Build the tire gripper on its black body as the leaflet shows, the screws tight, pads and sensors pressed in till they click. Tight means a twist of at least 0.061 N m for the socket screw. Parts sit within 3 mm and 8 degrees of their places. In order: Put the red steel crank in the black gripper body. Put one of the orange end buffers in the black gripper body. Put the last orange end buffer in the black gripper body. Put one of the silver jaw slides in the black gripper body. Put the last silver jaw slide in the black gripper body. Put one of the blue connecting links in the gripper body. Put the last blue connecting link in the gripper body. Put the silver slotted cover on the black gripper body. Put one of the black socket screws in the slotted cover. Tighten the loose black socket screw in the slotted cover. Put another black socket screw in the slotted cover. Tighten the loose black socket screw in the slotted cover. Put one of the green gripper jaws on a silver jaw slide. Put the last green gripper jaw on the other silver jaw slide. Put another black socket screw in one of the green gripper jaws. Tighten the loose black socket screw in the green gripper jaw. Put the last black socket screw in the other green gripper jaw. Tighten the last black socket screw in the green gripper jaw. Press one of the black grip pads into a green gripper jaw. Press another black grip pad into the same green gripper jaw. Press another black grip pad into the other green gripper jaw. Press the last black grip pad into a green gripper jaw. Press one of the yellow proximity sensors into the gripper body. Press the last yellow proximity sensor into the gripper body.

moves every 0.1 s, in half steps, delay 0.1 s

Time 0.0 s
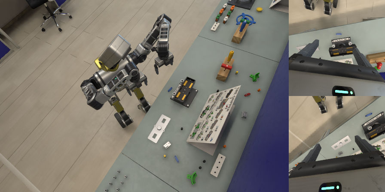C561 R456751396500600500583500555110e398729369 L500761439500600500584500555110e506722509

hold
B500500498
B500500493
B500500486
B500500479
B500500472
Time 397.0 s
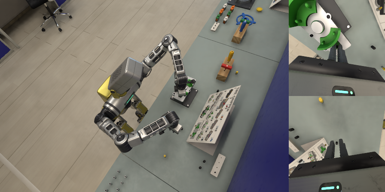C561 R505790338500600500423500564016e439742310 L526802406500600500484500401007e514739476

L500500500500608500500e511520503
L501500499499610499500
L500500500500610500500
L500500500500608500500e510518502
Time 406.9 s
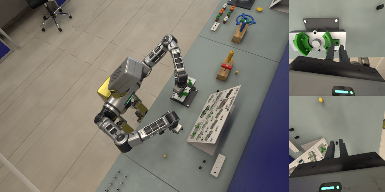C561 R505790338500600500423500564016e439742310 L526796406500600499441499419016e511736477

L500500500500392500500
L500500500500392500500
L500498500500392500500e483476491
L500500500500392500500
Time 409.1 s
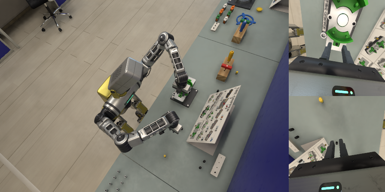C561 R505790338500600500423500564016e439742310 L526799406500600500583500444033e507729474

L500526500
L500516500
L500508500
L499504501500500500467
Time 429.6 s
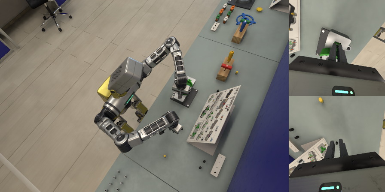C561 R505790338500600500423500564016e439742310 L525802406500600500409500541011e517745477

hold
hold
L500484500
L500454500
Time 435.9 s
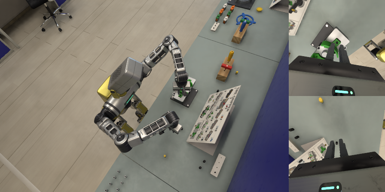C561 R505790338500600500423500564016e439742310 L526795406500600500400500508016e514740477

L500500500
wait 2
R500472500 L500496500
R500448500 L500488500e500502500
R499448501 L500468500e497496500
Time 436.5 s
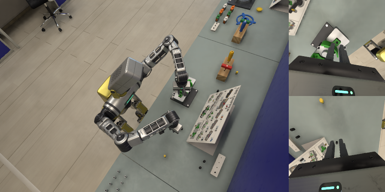C561 R505784338500600500423500564016e438740311 L526794406500600501400500508016e514740477

R500468500 L500454500e493488498
R500484500 L499456499e492486497
L500470500
L500486500
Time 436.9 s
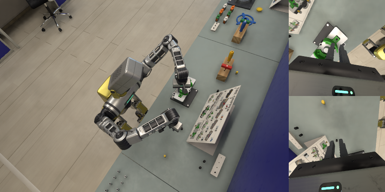C561 R505780338500600500423500564016e438738313 L526785406500600500400500508016e513738476

hold
R500500500
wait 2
B500500506
B500500516
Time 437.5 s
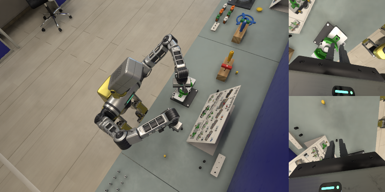C561 R505780338500600500423500564016e439738313 L526785407500600501400500507016e512738477

B500500528
R501500501 L501500501 B500500539
B500500550
L500500503 B500500559
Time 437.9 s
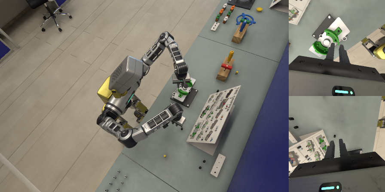C561 R513780349500600500416500555016e449738316 L525785419500600500400500496016e505738487

R500500503 L500500503 B500500566
B500500571
B500500576
B500500579
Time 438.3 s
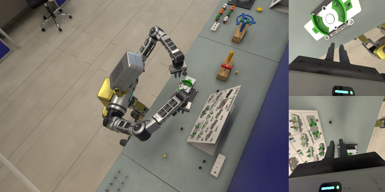C561 R523780371500600500407500536016e468738326 L521785442500600500403500475016e486738504

B500500580
B500500578
B500500575
B500500571
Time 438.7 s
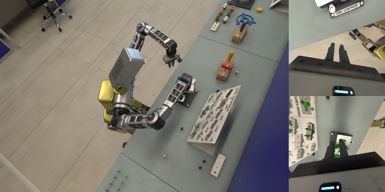C561 R529780397500600500401500513016e486738341 L511785466499600500411500453016e462738519

B500500565
B500500557
B500500547
R501500499 B500500537
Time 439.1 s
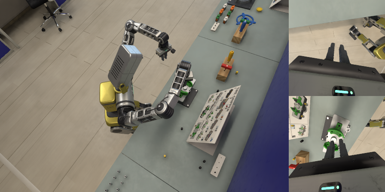C561 R530780418500600500400500496016e497738354 L499785482500600500421500439016e443738525

B500500526
L501500499 B500500515
R500500497
hold
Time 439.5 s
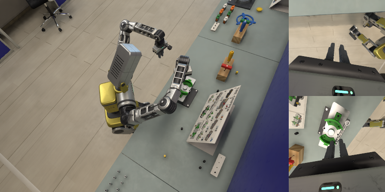C561 R529780423500600500400500491016e500738359 L496785486499600500424500435016e437738527

hold
hold
L500500500
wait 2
R506494456497496500510
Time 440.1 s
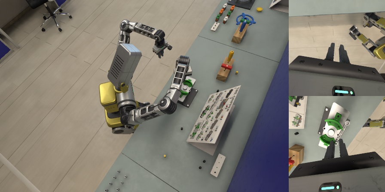C561 R529780423500600500400500491016e500738358 L496785486499600500424500435016e437738526

R512488413497490500500
R515484392497488500500
R514484394494488500500
R514484397493488498500e478494428
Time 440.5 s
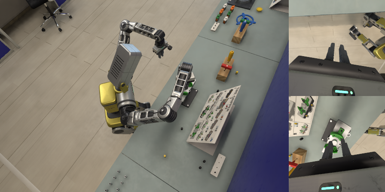C561 R532777403501600498401500483026e498739342 L496785486499600500424500435016e437738526

R514484394494488500500e470488432
R514484394494488500500e472496434
R513484396494490500500e473504438
R513484396494490500500e467496443
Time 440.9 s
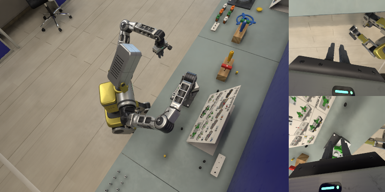C561 R535774380502600494403500475026e492738328 L496785486499600500424500435016e437738526

R516484396496488498500e461490449
R516484396494488497500e462492453
R514484394494488497500e467502455
R514484394494488500500
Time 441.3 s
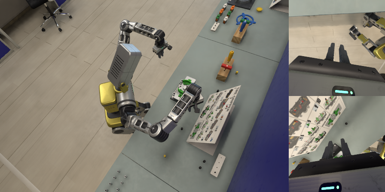C561 R538770358504600491406501466026e484737317 L496785486499600500424500435016e437738526

R516484396494490500500
R516484396494490497500
R514486397494488497500
R513486396494488497500
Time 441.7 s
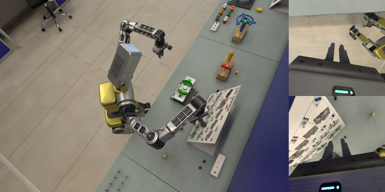C561 R541767335506599488409500458026e480741310 L496785486499600500424500435016e437738526

R516484396494488497500
R516484396496488498500
R516484396496488498500e490500493
R516484396494488497500
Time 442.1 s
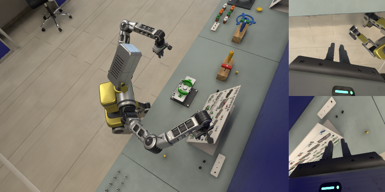C561 R545764313508599487413500450026e477742306 L496785486499600500424500435016e437738526

R516484399493490495500
R515486407494490497500
R513488420496492498500
R510490442496494498500
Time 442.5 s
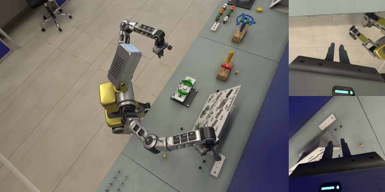C561 R547761293511598484417500444026e479742307 L496785486499600500424500435016e437738526

R507494464496496498500
R506496483
R503498494499498499500
hold
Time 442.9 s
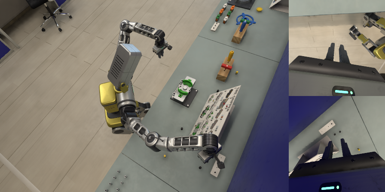C561 R548760288512598483418500442026e480742309 L496785486499600500424500435016e437738526

hold
hold
Re497492503
R501500501
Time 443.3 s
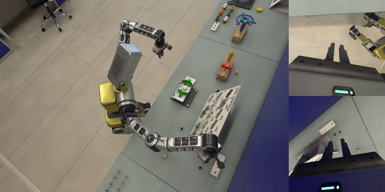C561 R548760288512598483418500442026e479741309 L496785486499600500424500435016e437738526

Re496488504
R500500500
hold
hold
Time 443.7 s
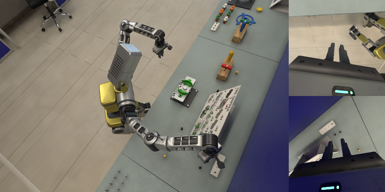C561 R548760288512598483418500442026e479739309 L496785486499600500424500435016e437738526

R513538493
R526576484
R532594479
R531592480
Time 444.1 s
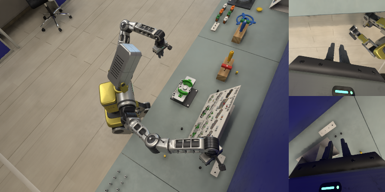C561 R553773285512598483418500442026e480745306 L496785486499600500424500435016e437738526

R530590483
R531590480
R532590482
R529590481
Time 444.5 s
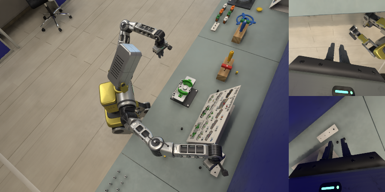C561 R559792281512598483418500442026e484753305 L496785486499600500424500435016e437738526

R529590481e525548504
R529588481
R528582483500502500500
R523568487
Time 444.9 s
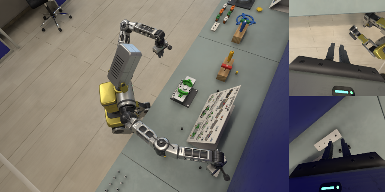C561 R565811277511598483418500443026e490763308 L496785486499600500424500435016e437738526

R516550494
R509534495
R503516497
hold
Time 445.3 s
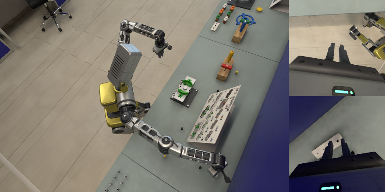C561 R567819276511598483418500443026e493767310 L496785486499600500424500435016e437738526

R500500500
hold
hold
R499514499
R497528500500498500500
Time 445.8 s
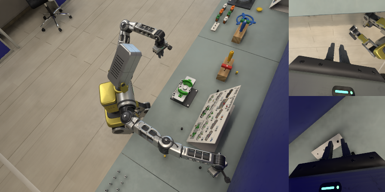C561 R567820276512598483418500443026e493768310 L496785486499600500424500435016e437738526

R499528499
R500518500
R501508501
hold
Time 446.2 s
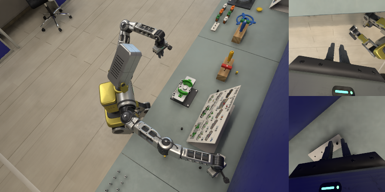C561 R567824276512598483418500442026e493769309 L496785486499600500424500435016e437738526

hold
R500500500499500499474
hold
R500500500500500500500
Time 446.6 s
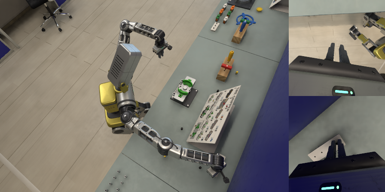C561 R567825276512598483419500442007e492769308 L496785486499600500424500435016e437738526

R500500500
hold
hold
R500462500
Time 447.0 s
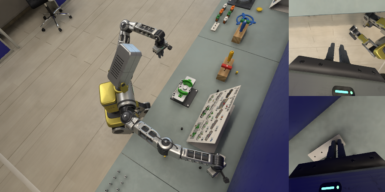C561 R567825276512598483418500442007e492769309 L496785486499600500424500435016e437738526

R500430500
R499444501
R500482500
hold
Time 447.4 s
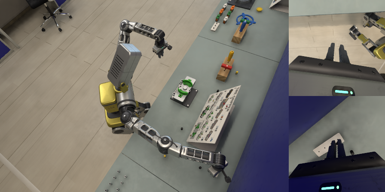C561 R567815276512598483418500442007e493765310 L496785486499600500424500435016e437738526

R500500500
R500496503
R508482509500498497500
R527442529502492490500
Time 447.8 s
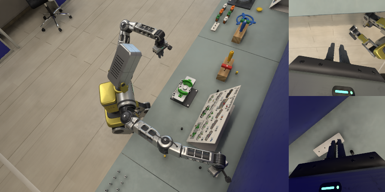C561 R568813276513598483419501442007e493765310 L496785486499600500424500435016e437738526

R544392554502484482500
R548362567501480477500
R537370561501482477500
R521412541499488484500
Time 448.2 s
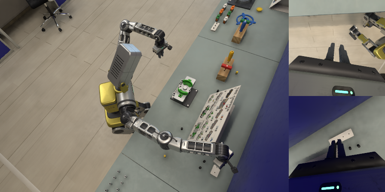C561 R577788289529595487428513432007e494755315 L496785486499600500424500435016e437738526

R506462516
hold
hold
hold
hold
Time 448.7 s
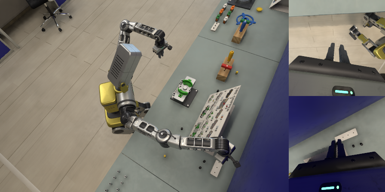C561 R577783291532594487430514430007e493753316 L496785486499600500424500435016e437738526

hold
R500502500
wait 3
R504496507501498499500
R521474543505494490500
R547436601509486481500
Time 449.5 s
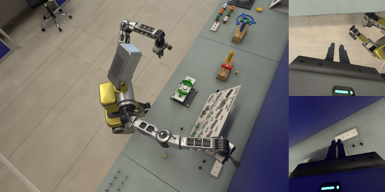C561 R578783292533594488430516430007e493752316 L496785486499600500424500435016e437738526

R561396661515476472500
R558376696520472468500e514448569
R541380693520472471500e508448568
R522406651516476479500e502464555
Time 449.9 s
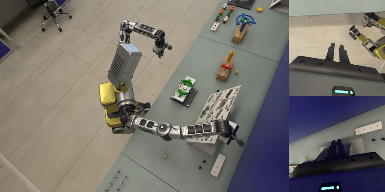C561 R590761327552585506448536423007e496742330 L496785486499600500424500435016e437738526

R509448587510486488500e502480528
R503482530
hold
hold
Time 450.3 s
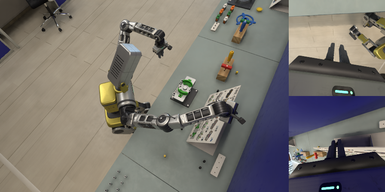C561 R592751343557581515458545421007e496740333 L496785486499600500424500435016e437738526

hold
R498502507500498500500
R497502530500492503500
R492500565495484507500
R484504604491474511500
